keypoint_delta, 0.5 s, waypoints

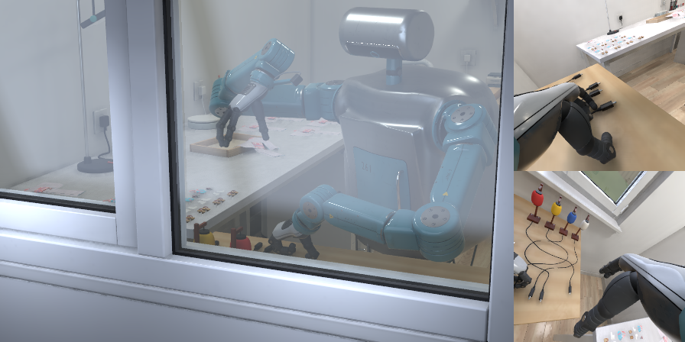R -33 445 2050, 0 100 0, -84 0 -54, 96, tips 15 -12 123, 21 106 124, 4 106 125. L 84 701 1911, 20 91 37, 88 0 -48, 34, tips 15 -13 110, 15 -80 111, 6 -43 74. Camera 703, 0 25 97, 100 1 0

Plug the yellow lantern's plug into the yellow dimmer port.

R500500500 L496500527482505495504505483t502488497i502510497m500500501
